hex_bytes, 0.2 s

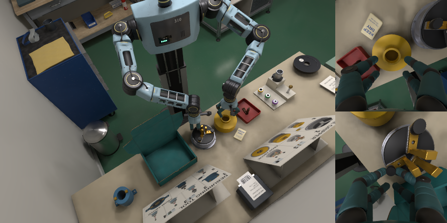R 5 1040 559, 0 100 0, 4 0 -100, 16, tips 18 -16 131, 19 16 131, -19 10 129, -19 -10 129. L 192 1010 611, 0 100 0, -100 0 -4, 53, tips 19 35 131, 19 -35 131, -19 -34 131, -19 35 131. Base. Camera 1138, -12 84 54, 99 15 0

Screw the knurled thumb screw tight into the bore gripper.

8197997FD8057F9D95FFF7FF8B479980071474B8007247558008DC756800800800800800800853800800800800800800800800800800800800800800800
